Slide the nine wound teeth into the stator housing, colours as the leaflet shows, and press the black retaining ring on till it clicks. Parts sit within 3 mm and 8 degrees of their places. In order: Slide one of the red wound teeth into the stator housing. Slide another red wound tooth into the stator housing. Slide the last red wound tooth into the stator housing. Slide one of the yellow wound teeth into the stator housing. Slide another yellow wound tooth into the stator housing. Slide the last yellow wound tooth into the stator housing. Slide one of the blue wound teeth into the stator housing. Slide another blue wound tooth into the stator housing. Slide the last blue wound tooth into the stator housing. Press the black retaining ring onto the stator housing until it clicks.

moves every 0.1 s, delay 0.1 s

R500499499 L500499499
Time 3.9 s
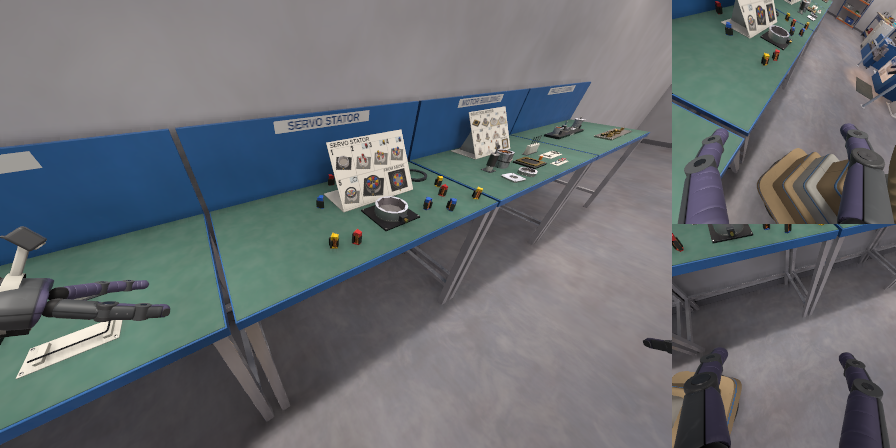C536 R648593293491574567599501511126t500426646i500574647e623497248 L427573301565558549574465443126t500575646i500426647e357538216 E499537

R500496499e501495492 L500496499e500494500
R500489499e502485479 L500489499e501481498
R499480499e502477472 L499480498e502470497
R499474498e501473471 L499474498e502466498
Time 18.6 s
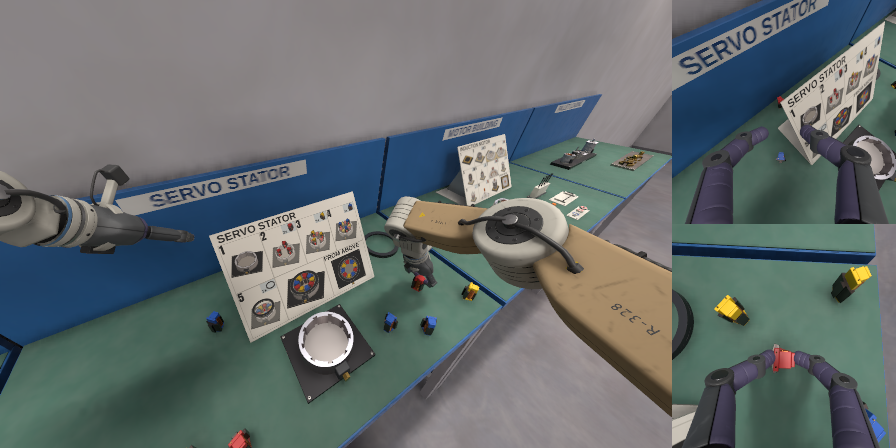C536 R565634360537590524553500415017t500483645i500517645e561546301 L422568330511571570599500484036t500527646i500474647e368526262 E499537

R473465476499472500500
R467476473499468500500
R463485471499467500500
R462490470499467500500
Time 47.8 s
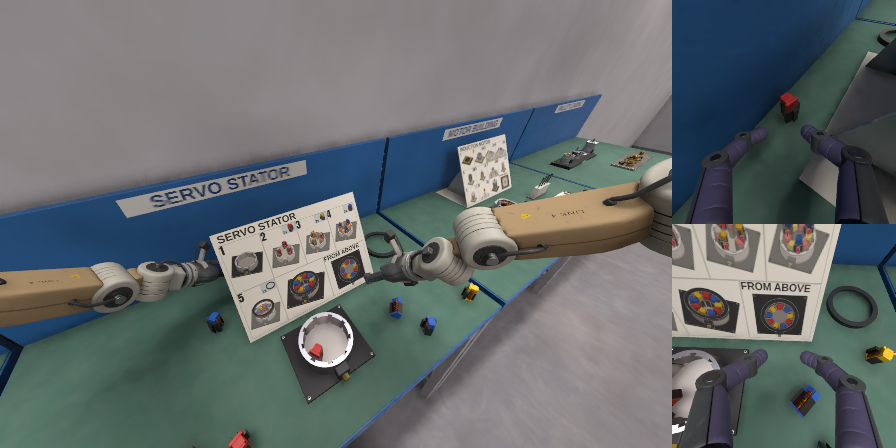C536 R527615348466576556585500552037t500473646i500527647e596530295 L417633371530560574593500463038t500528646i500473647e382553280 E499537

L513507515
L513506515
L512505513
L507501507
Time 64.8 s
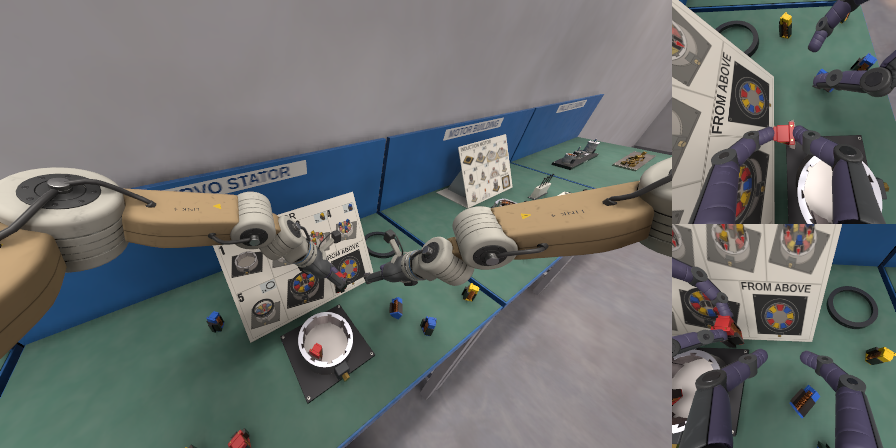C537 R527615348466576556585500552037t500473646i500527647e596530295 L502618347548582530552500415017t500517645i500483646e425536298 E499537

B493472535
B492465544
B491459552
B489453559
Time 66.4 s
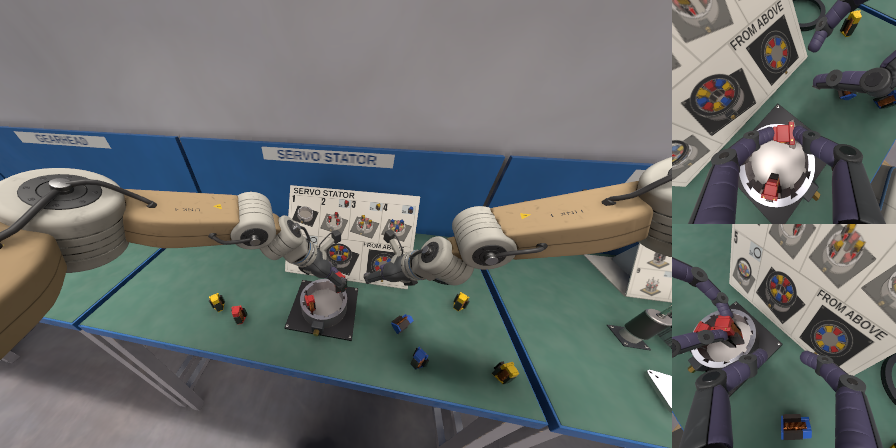C536 R527615349466576556585500552037t500473646i500527647e595530296 L501618348548582530552500415017t500517645i500483646e425537299 E499537

B489450563
B490456556
B491462548
B493469539
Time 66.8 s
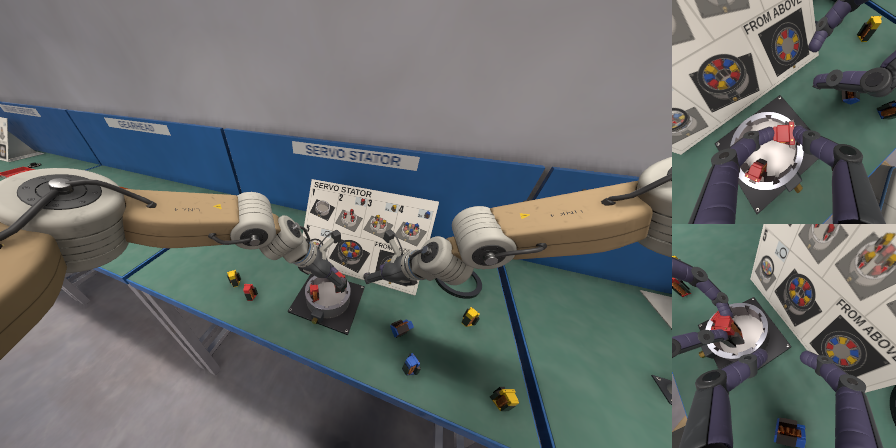C536 R527615349466576556585500552037t500473646i500527647e596530297 L501618348548582530552500415017t500517645i500483646e425537297 E499537

B494476530
B496483521
B498491511
hold
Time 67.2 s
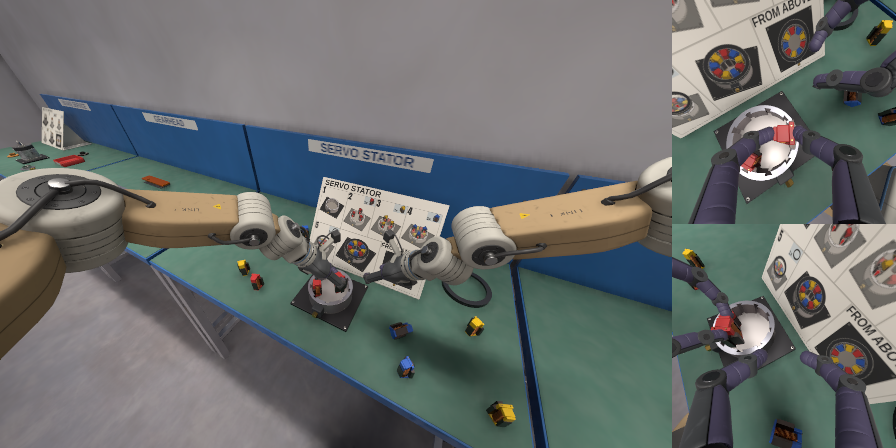C536 R526615348466576556585500552037t500473646i500527647e594530296 L501618347548582530552500415017t500517645i500483646e424536298 E499537

hold
hold
hold
L499505499
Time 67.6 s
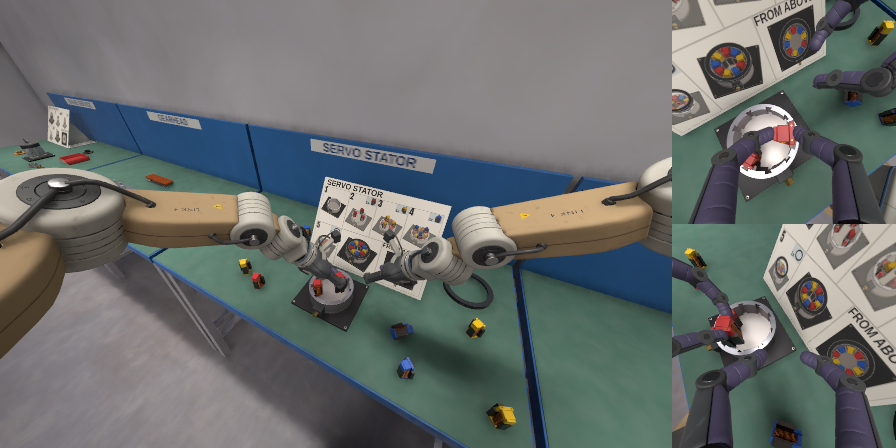C537 R527615348466576556585500552037t500473646i500527647e596530295 L501618347548582530552500415017t500517645i500483646e425536298 E499537

L498513500500499500500
L498516500
L499512499
L499506498
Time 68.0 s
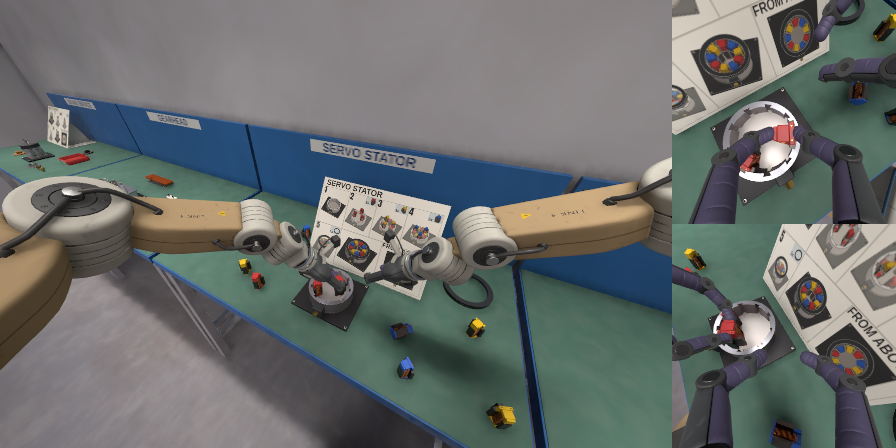C536 R527615348466576556585500552037t500473646i500527647e595530295 L501622348548583530553500415017t500517645i500483646e425540298 E499537

L498501499
hold
hold
hold
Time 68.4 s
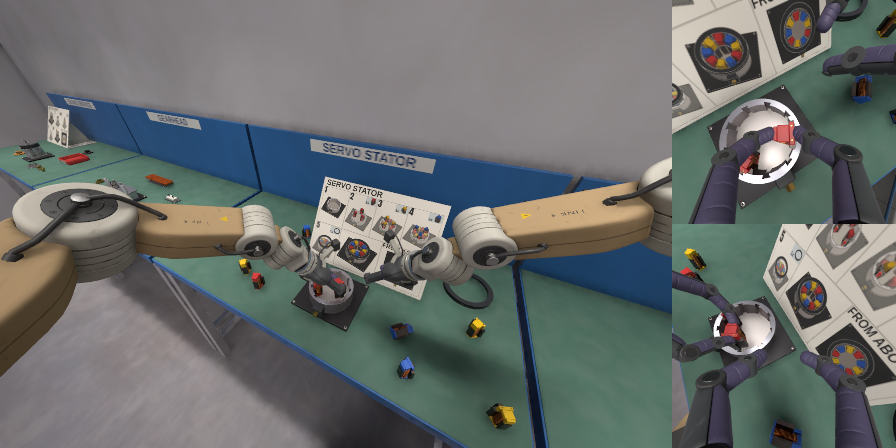C536 R527615348466576556585500552037t500473646i500527647e595530295 L501624348548582530553500415017t500517645i500483646e425541299 E499537

hold
L500498498
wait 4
L500499498
L500500498
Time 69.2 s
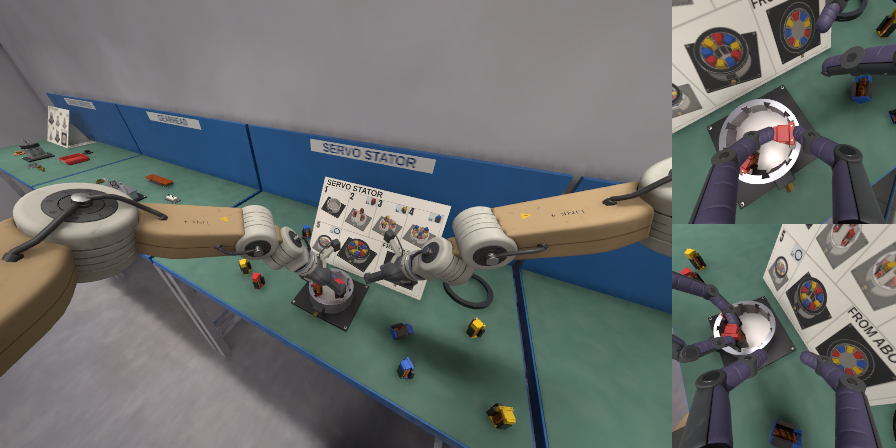C536 R527615348466576556585500552037t500473646i500527647e595530295 L501625348548582530553500415017t500517645i500483646e426541299 E499537

L500502498
L499504499
L499504499
L500504499
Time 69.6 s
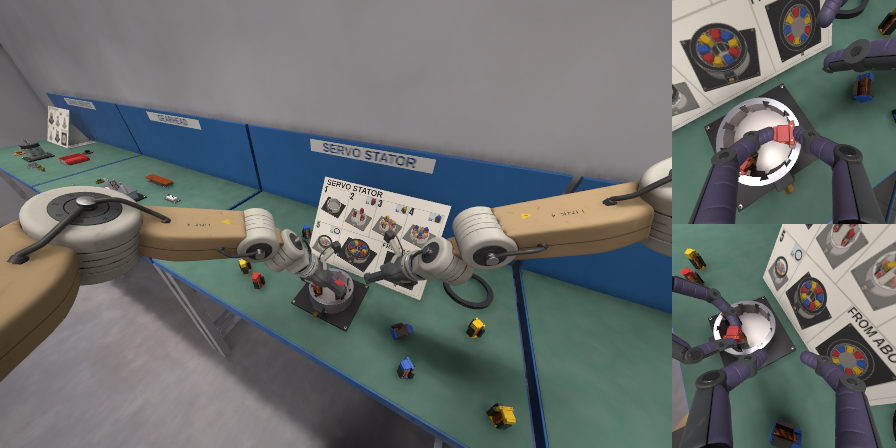C536 R527615348466576556585500552037t500473646i500527647e595530295 L501626348548583530553500415017t500517645i500483646e426542299 E499537

L500503498
L500504498
L500506498
L500508497
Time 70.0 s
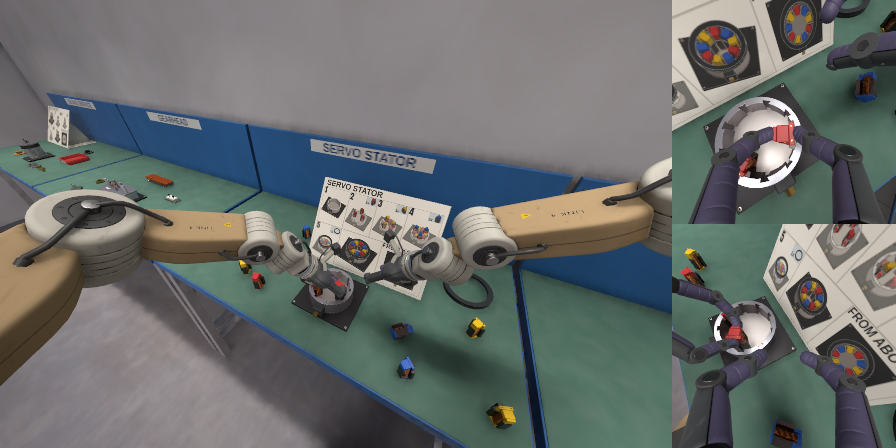C536 R527615348466576556585500552037t500473646i500527647e596530296 L501628348548582531553500415017t500516645i500483646e426543299 E499537

L500498499500500500500
L500498498
hold
hold
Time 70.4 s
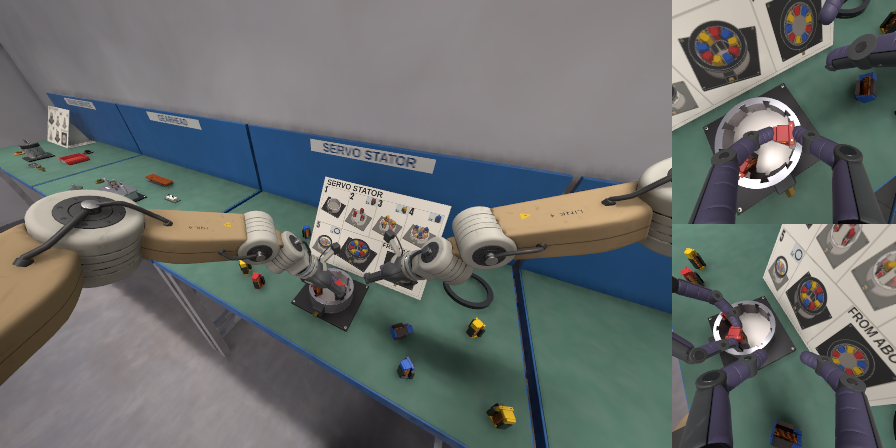C537 R527615348466576556585500552037t500473646i500527647e595530295 L501628348548582530553500415017t500517645i500483646e426543298 E499537

hold
hold
hold
L500498498
L499498497501500499500
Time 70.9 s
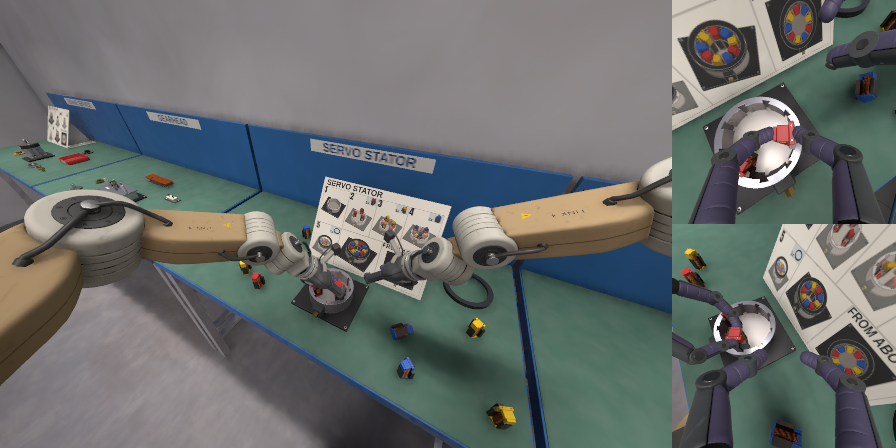C536 R527615348466576556585500552037t500473646i500527647e596530295 L501628348548582531553500415017t500517645i500483646e426543299 E499537

L499498497502500498500
hold
L500501498
L500503498500500499500
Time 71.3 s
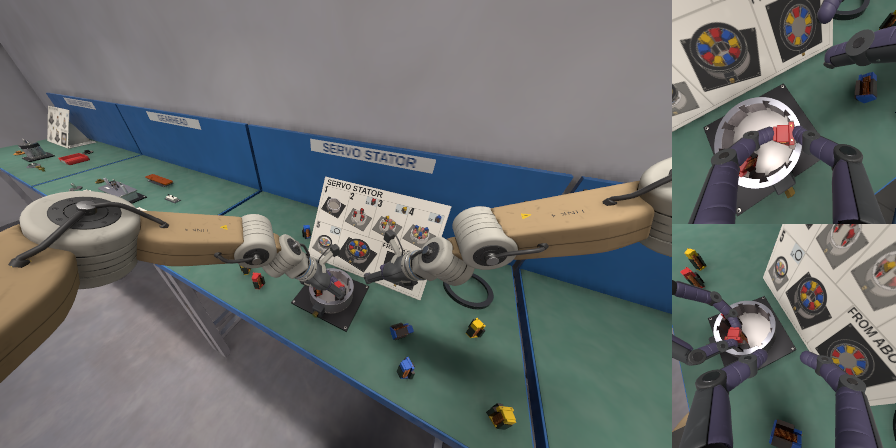C537 R527615348466576556585500552037t500473646i500527647e596530295 L501628347549581532553501415017t500517645i500483646e425544298 E499537

L500504498
L500504498
L500504498
L500504498
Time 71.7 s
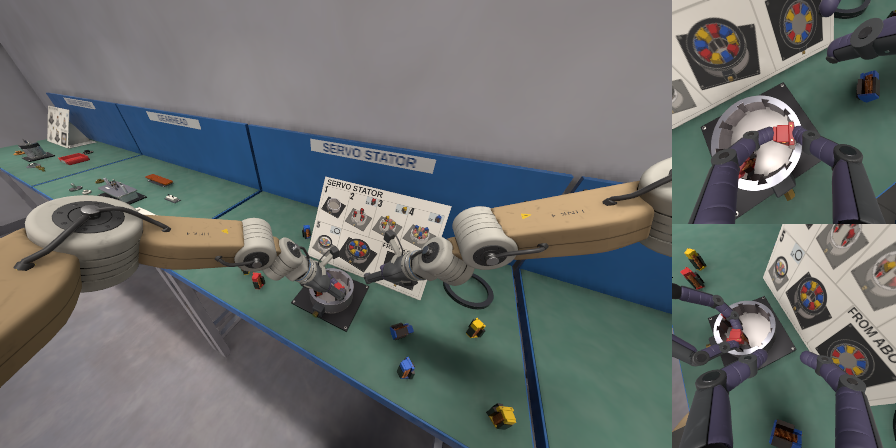C537 R527615348466576556585500552037t500473646i500527647e596530295 L501630347550581532553501416017t500516645i500483646e425545298 E499537

L500504498
L500504498
L500504498
L500504498
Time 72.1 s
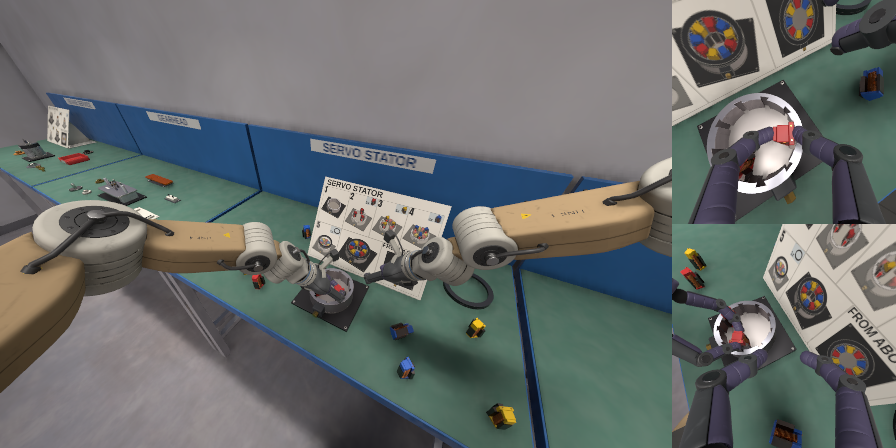C537 R527615348466576556585500552037t500473646i500527647e596530295 L501632347550580532554501416017t500516645i500483646e425547298 E499537

L500504498
L500505498
L500505498
L500504498
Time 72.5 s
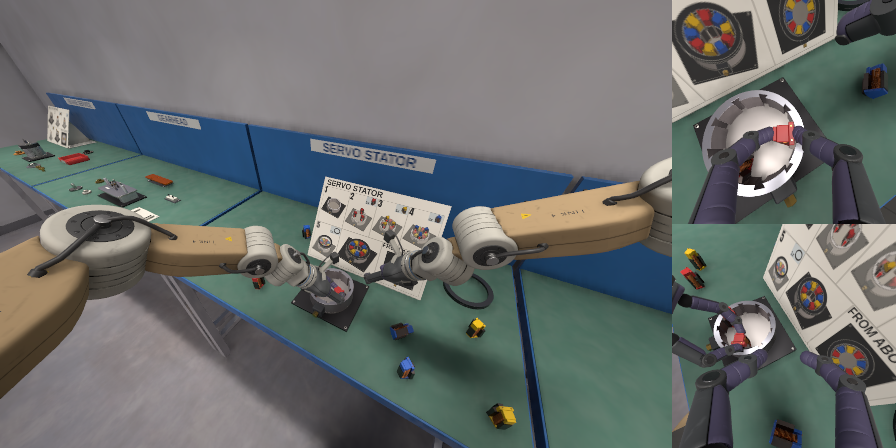C537 R527615348466576556585500552037t500473646i500527647e596530295 L501634347550580532553501416017t500516645i500483646e426549298 E499537

hold
hold
L499498499
hold
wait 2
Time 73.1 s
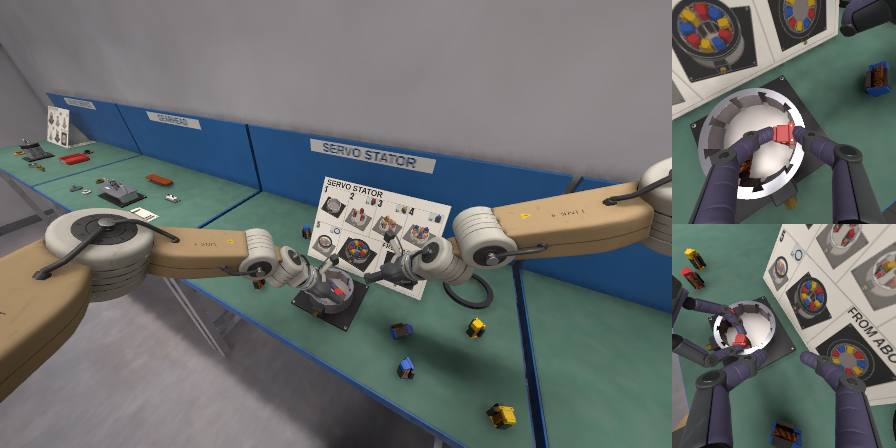C536 R527615348466576556585500552037t500473646i500527647e596530295 L501636348550580532553501415018t500517645i500483646e426550298 E499537

hold
Lt500482492i500527487
Lt500498499i500503499
L500499498t500502500i500498500
Lt500504500i500497500
Lt500508500i500493500
Lt500508501i500492500
L499498499
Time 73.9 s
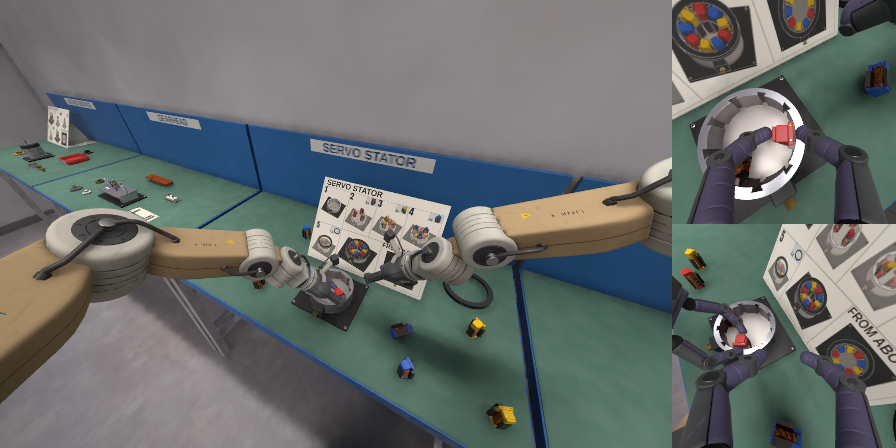C536 R527615348466576556585500552037t500473646i500527647e595530295 L501636347550580532553501415030t500524645i500477646e426550298 E499537

Li500497501
hold
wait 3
L500490499t500498500i500506499
L498481498t500490497i500517495
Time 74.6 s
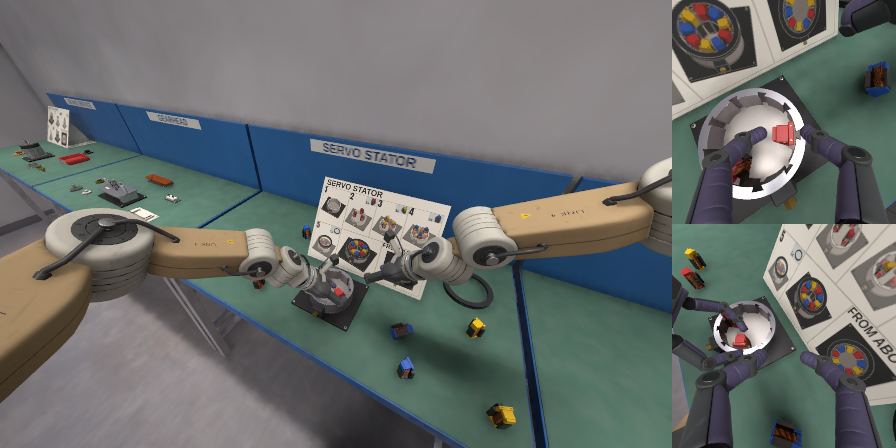C536 R527615348466576556585500552037t500473646i500527647e595530295 L501636348550580532553501415038t500527646i500472647e426550298 E499537

L490477499500498500500t500495499i500509498
L479479501500495499500t500501501i500497501
L463484504501488498500
L448489506502481498500t500503501
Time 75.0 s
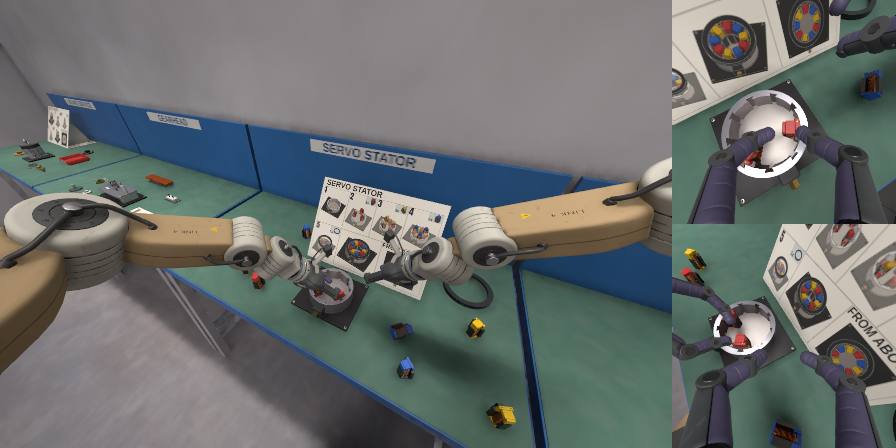C536 R527615348466576556585500552037t500473646i500527647e595530295 L497628348549580534556501417023t500522645i500482645e420544298 E499537

L439494506502476497500
L438497506503475497500
L438499507503475498500i500499500
L438499507503474498500
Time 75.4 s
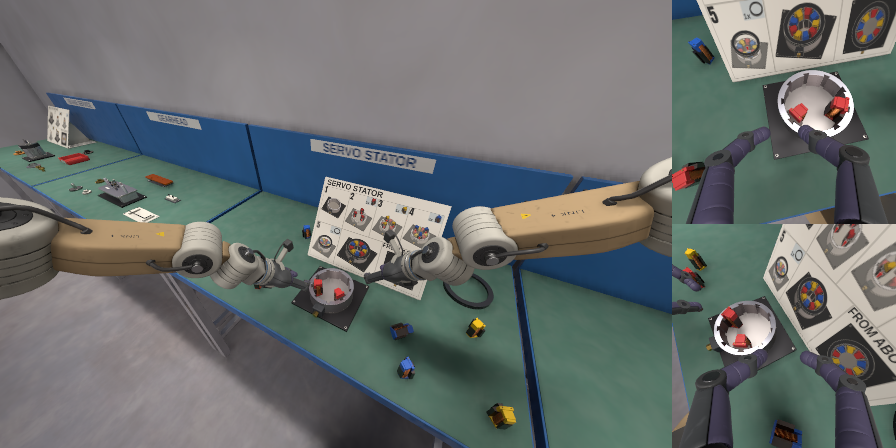C536 R527615348466576556585500552037t500473646i500527647e596530295 L471625352537576553581500442032t500525646i500476647e403543294 E499537

L438500508504474498500
L441502508504475499500
L447505508503480500500
L456507509502485500500
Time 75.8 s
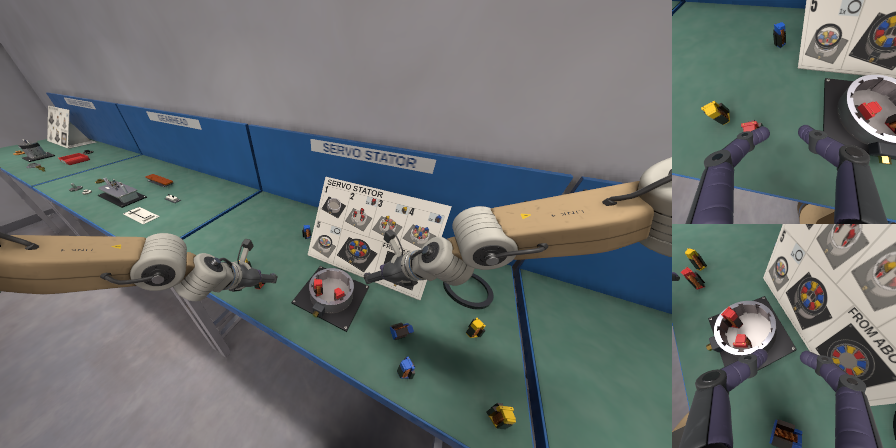C536 R527615348466576556585500552037t500473646i500527647e596530295 L446626356518573566597500474033t500525646i500476647e390544288 E499537

L473510509502491500500
L489512508
L498508505
L501503501
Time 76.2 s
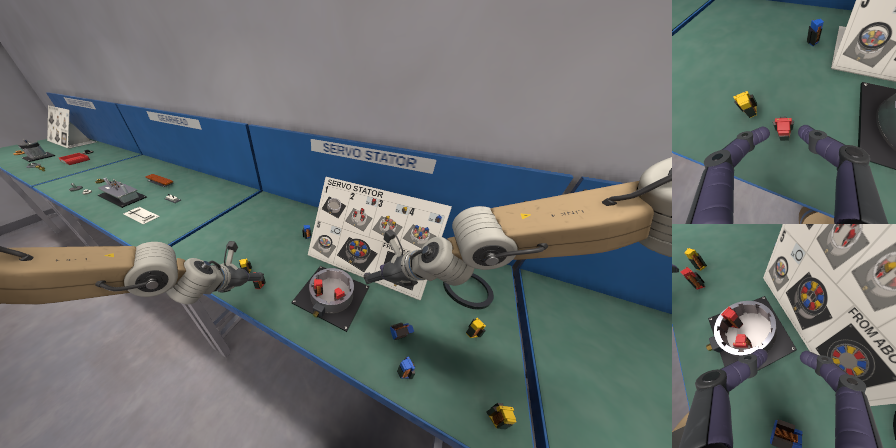C536 R527615348466576556585500552037t500473646i500527647e596530295 L436631360511572569599500484033t500525646i500476647e387548285 E499537

hold
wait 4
L501498499
hold
L501498499
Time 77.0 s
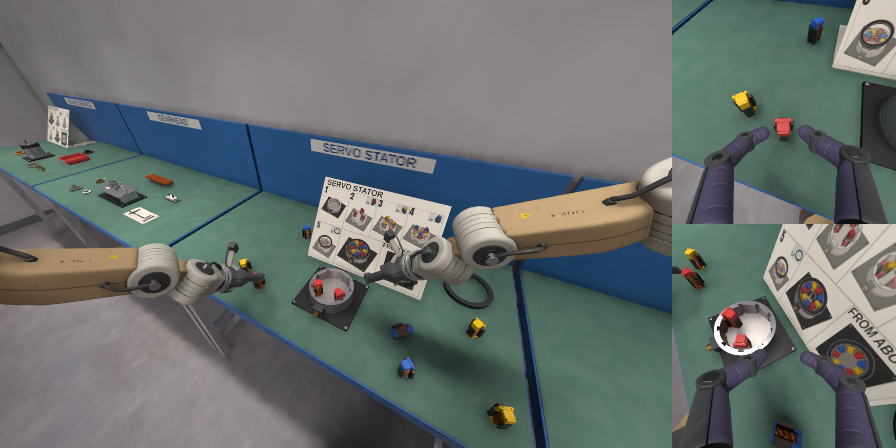C536 R527615348466576556585500552037t500473646i500527647e596530295 L436631360511572569599500484033t500525646i500476647e388549286 E499537

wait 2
L501508503
L501517508
L501518508
L501513506
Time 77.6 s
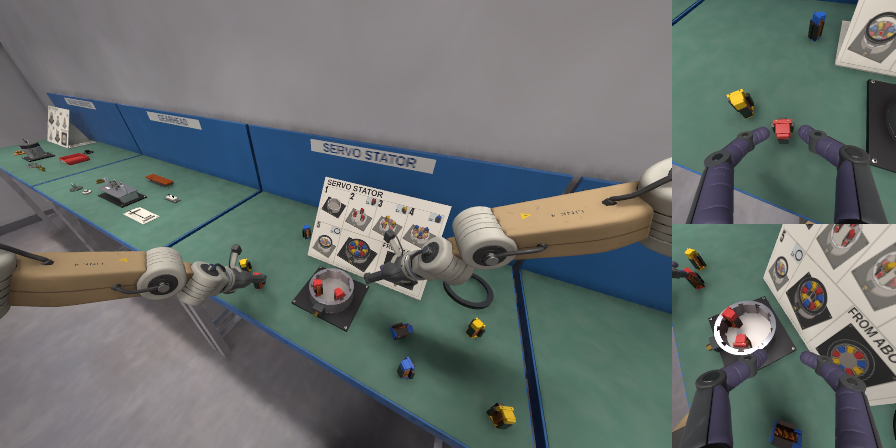C536 R527615348466576556585500552037t500473646i500527647e596530295 L436636363511572569599500484033t500525646i500476647e390551287 E499537

L501506502500500500500
L500501500
hold
hold
hold
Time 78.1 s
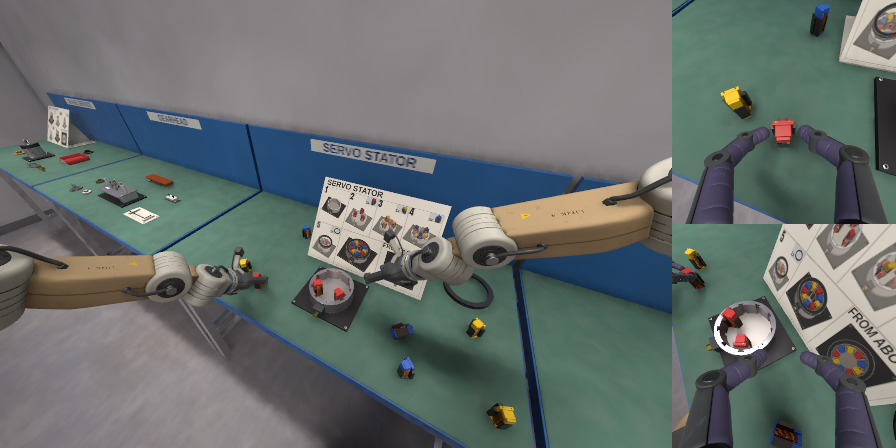C536 R527615348466576556585500552037t500473646i500527647e596530295 L436639364511572569599500484033t500525646i500476647e392554287 E499537

Lt500494500i500506500
Lt500488500i500512500
Lt500488500i500512500
Lt500492497i500512496
Lt500483491i500528486
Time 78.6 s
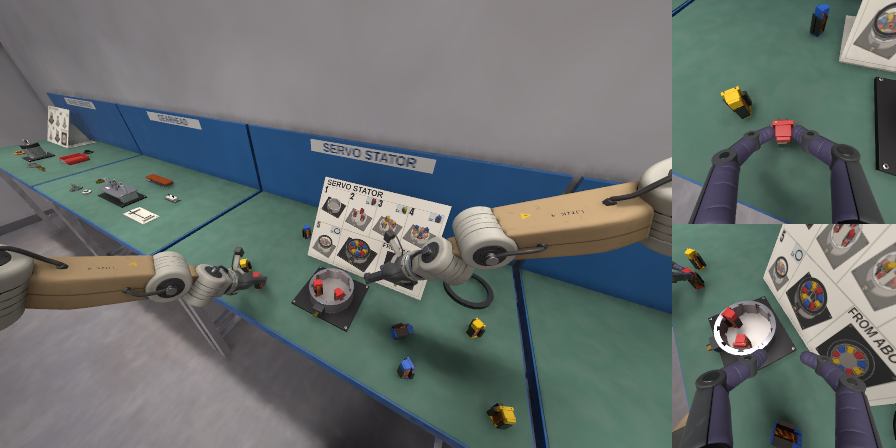C536 R527615348466576556585500552037t500473646i500527647e596530295 L436639364511572569599500484017t500516646i500483647e392554287 E499537

Lt500472483i500541472
Lt500470482i500543470
Lt500470482i500544470
hold
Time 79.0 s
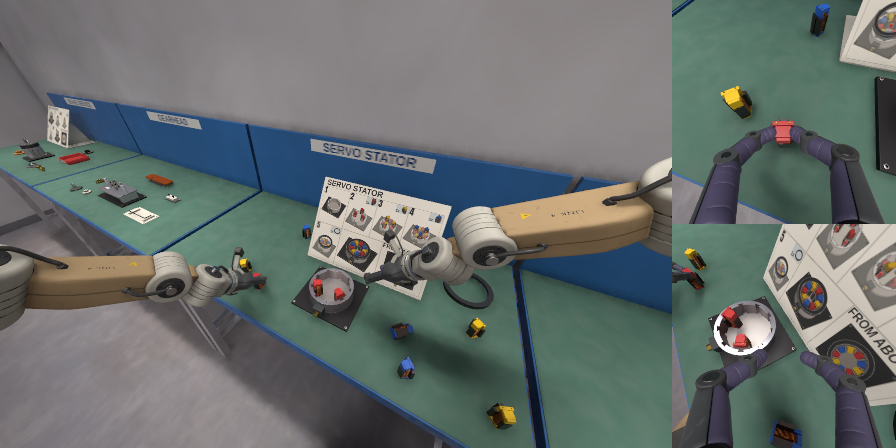C536 R527615348466576556585500552037t500473646i500527647e596530295 L436639364511572569599500484012t500514645i500485646e392554287 E499537

Lt500471483i500544469
hold
L501496499
L501487499
L503475499
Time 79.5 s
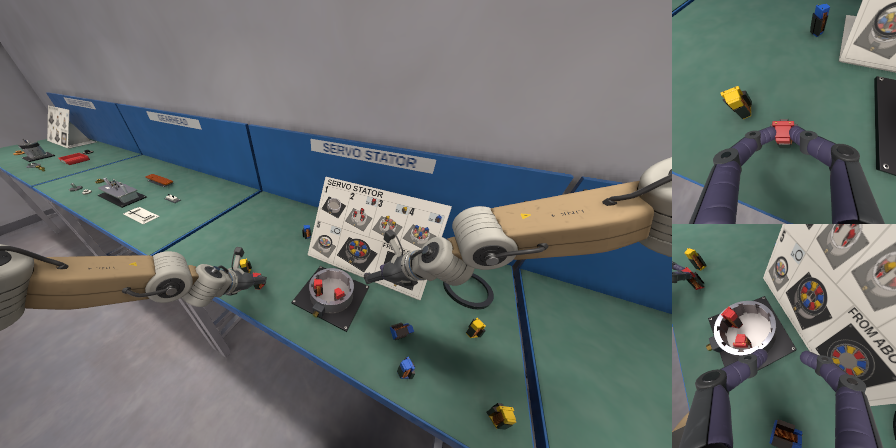C536 R527615348466576556585500552037t500473646i500527647e596530295 L436639364511572569599500484012t500513644i500485646e392553287 E499537

L514462499500502500500e504476505
L529456499500505501500e511473509
L546461499500508501500e522479513
L559471500500509501500
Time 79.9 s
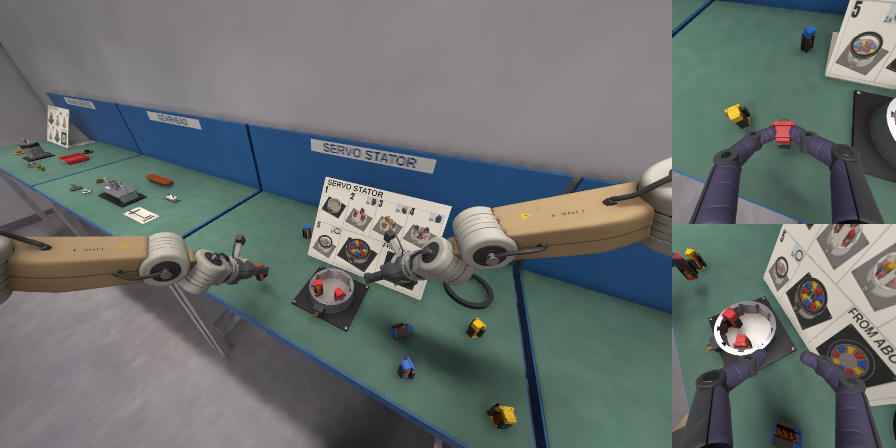C536 R527615348466576556585500552037t500473646i500527647e596530295 L442626364513572569598500481012t500513644i500485646e392545289 E499537

L565483499500509502500
L567488499500509502500
L568493499500509501500
L568496499500509500500
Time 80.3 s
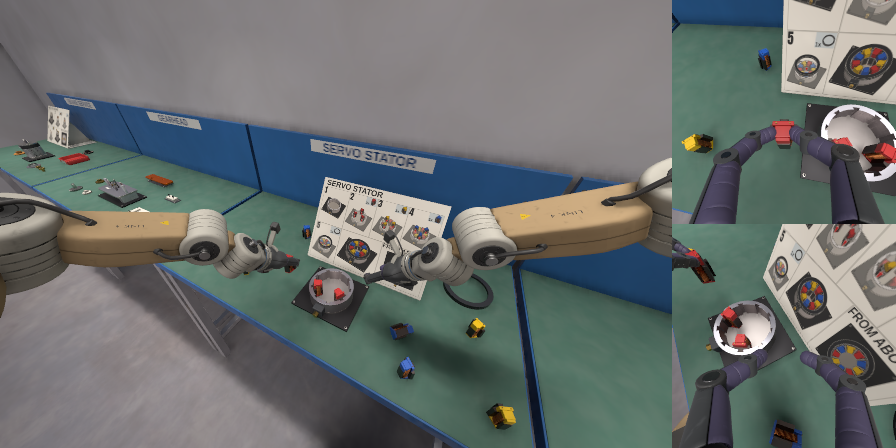C536 R527615348466576556585500552037t500473646i500527647e596530295 L467618364520572566595502468012t500513644i500485646e408542295 E499537

L564498499501508501500
L560500498501507501500
L544505498501504500500
L525509498
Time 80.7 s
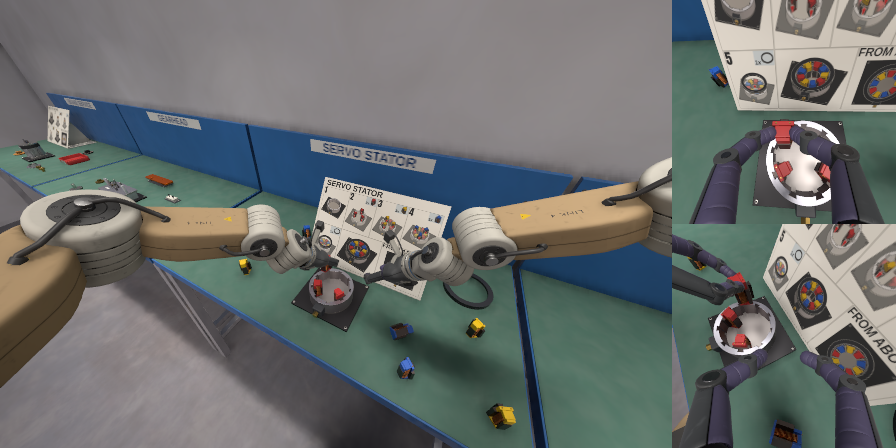C537 R527615348466576556585500552037t500473646i500527647e595530295 L494618364527572564591504458012t500513644i500485646e429543299 E499537

L509514499
L501515499
L498509498
L499502498500501500500
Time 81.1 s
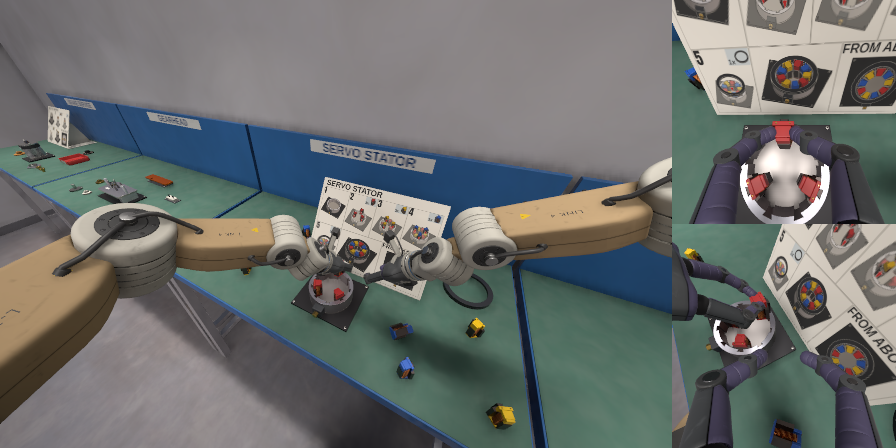C536 R527615348466576556585500552037t500473646i500527647e595530295 L501624364528572563590504457012t500513644i500485646e436548298 E499537

hold
hold
hold
hold
L497498499
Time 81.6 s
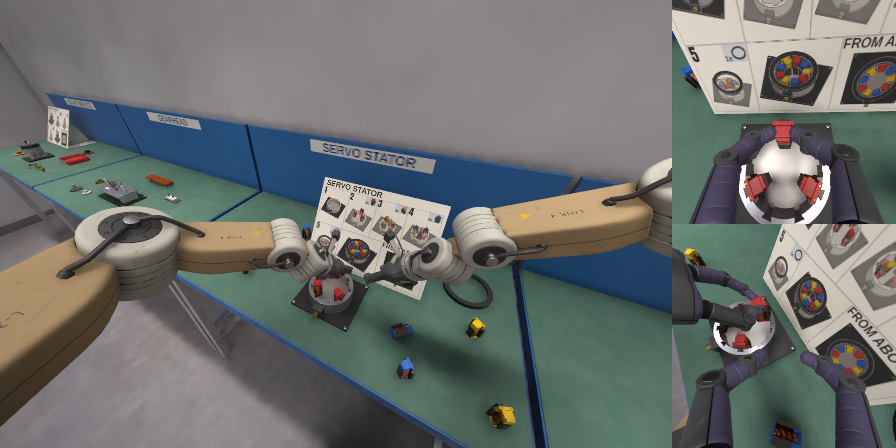C536 R527615348466576556585500552037t500473646i500527647e595530295 L501625364528572563590504456012t500513644i500485646e436549298 E499537

hold
hold
hold
L498498498501500499500
L497499498502500499500
